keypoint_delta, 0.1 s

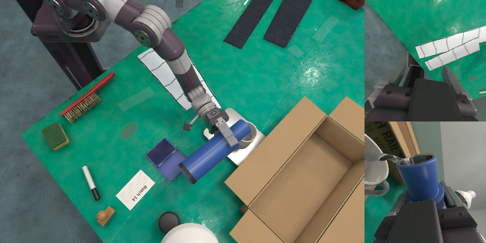R 158 737 240, 50 1 -87, -8 -100 -5, 77. L -6 637 800, 0 100 0, 0 0 -100, 94. Camera 908, 0 92 40, 100 0 0

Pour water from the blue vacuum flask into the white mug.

R500499500498489499501508502 L500500500
